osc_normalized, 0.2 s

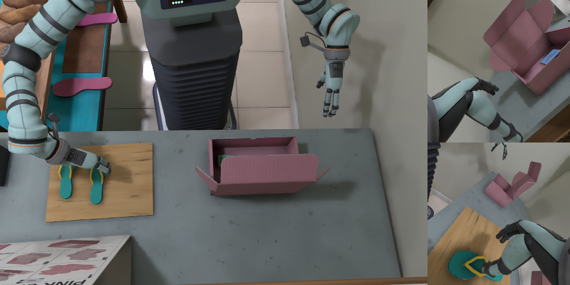R 470 -347 92, 0 1 -100, 47 88 1, 54, tips 13 6 105, 18 73 105, 3 72 105. L 421 299 160, 20 -2 -98, -97 14 -21, 81, tips 13 11 103, 18 -89 104, 4 -90 105. Base. Camera 771 -115 981, -32 10 -94, 20 98 4

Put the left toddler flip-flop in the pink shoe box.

[0.003, -0.242, -0.025, -0.006, 0.004, 0.288, -0.35, 0.000, 0.000, 0.000, 0.000, 0.000, 0.000, 0.000, 0.000, 0.000, 0.000, -0.002, 0.000, 0.000, 0.000, 0.000, -1.00, 0.000, 0.000, 0.000, 0.000, 0.000, 0.000, 0.000, 0.000, 0.000, 0.000, 0.000, 0.000]
